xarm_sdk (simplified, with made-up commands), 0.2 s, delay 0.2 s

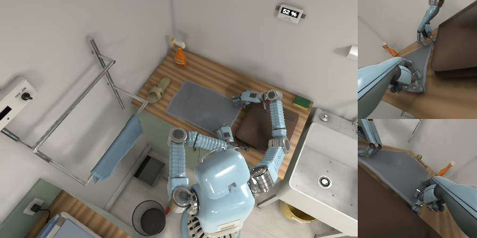R 595 -351 917, 1 0 -100, 63 78 1, 29, tips 16 66 126, 25 112 127, 7 112 127, -9 63 72, -20 61 62. L 415 -178 917, 1 0 -100, -99 16 -1, 30, tips 16 -66 127, 26 -112 127, 7 -112 127, -9 -63 72, -21 -60 62. Camera -141 201 2327, 47 -9 -88, -25 -97 -4
right.set_servo_cartesian([595.5, -350.8, 916.7, 179.5, 0.2, 141.2])
right.set_gripper_position(229)
right.move_thumb(16.2, 66.2, 126.4)
right.move_index(25.3, 111.9, 126.5)
right.move_middle(7.0, 111.6, 126.6)
right.move_ring(-9.3, 62.7, 71.7)
right.move_little(-20.3, 60.7, 62.0)
left.set_servo_cartesian([414.9, -177.5, 917.2, -179.4, 0.0, -99.1])
left.set_gripper_position(233)
left.move_thumb(16.0, -66.1, 126.7)
left.move_index(25.8, -112.0, 126.8)
left.move_middle(6.8, -112.4, 126.8)
left.move_ring(-9.3, -63.1, 71.5)
left.move_little(-20.7, -60.3, 62.4)

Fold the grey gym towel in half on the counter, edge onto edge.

right.set_servo_cartesian([595.4, -351.1, 911.3, 180.0, 0.0, 141.0])
right.set_gripper_position(154)
right.move_thumb(16.2, 71.2, 126.4)
right.move_index(25.3, 107.9, 127.5)
right.move_middle(6.9, 106.6, 127.6)
right.move_ring(-9.3, 62.7, 71.6)
right.move_little(-19.7, 60.9, 62.3)
left.set_servo_cartesian([414.5, -177.3, 912.0, -179.9, 0.2, -99.2])
left.set_gripper_position(136)
left.move_thumb(16.0, -73.1, 126.7)
left.move_index(25.8, -107.0, 127.8)
left.move_middle(6.8, -107.4, 127.7)
left.move_ring(-9.4, -63.2, 71.7)
left.move_little(-20.0, -60.4, 62.4)
